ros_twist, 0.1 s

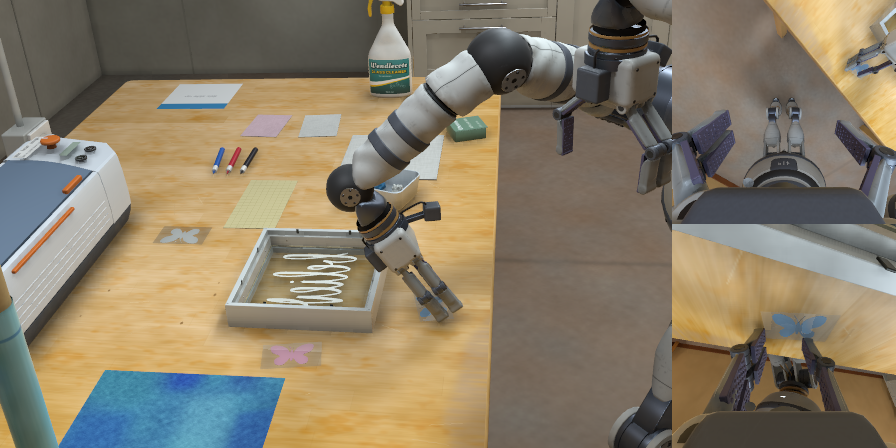R 398 -246 26, -44 34 -83, -52 -85 -7, 47. L 344 -1 308, 0 0 -100, 0 -100 0, 120. Camera 1111 598 773, -47 -74 -48, -82 57 -8

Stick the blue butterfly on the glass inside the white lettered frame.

right_twist: {linear: {x: 0.000, y: 0.000, z: 0.005}, angular: {x: 0.00, y: 0.00, z: 0.00}}
right_gripper: {position: 0.046}
left_twist: {linear: {x: 0.000, y: 0.000, z: 0.000}, angular: {x: 0.00, y: 0.00, z: 0.00}}
left_gripper: {position: 0.120}
